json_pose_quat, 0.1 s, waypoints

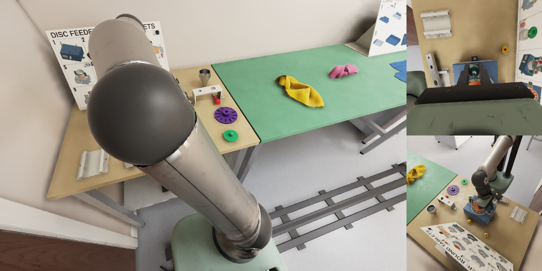R 493 252 121, 0 34 -94, 100 0 0, 21. Base. Camera 4 128 485, 59 -18 -79, -29 -96 0
{"arm": {"position": [0.493, 0.252, 0.121], "rotation": [0.123, -0.695, -0.698, -0.123], "gripper": 0.021}, "base": [0.000, 0.000, 0.000]}

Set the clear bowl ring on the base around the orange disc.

{"arm": {"position": [0.493, 0.252, 0.119], "rotation": [0.124, -0.691, -0.701, -0.124], "gripper": 0.036}}
